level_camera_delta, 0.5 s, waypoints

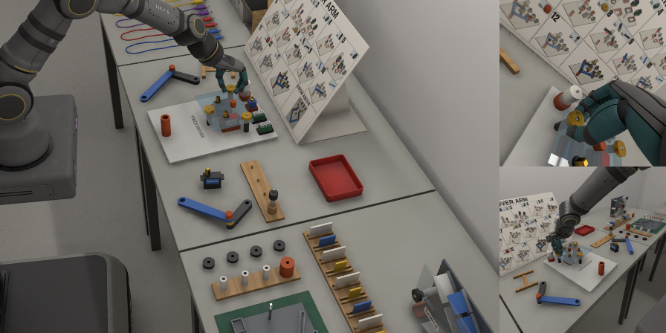R -7 1070 1352, -1 100 0, 99 1 16, 18, tips 13 23 104, 18 55 105, 4 51 105. Camera 1134, 3 71 71, 100 -4 0

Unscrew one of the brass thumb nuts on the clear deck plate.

R500500502500395500485t500513497i499491497m500496498
